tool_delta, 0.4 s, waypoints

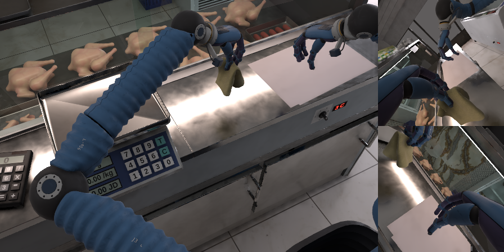R 360 764 867, -6 100 7, -65 -9 75, 30, tips 15 19 145, 23 64 142, 6 64 142, -11 65 137. L 112 712 809, 19 97 15, -77 24 -59, 9, tips 14 -22 144, 24 -46 143, 6 -47 143, -11 -42 137. Camera 898, -2 78 62, 100 2 0

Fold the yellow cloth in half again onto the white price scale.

R501500500t500499500m500501500r500500500 L449554439518499500491t501495500i498505498m500503498r500500500
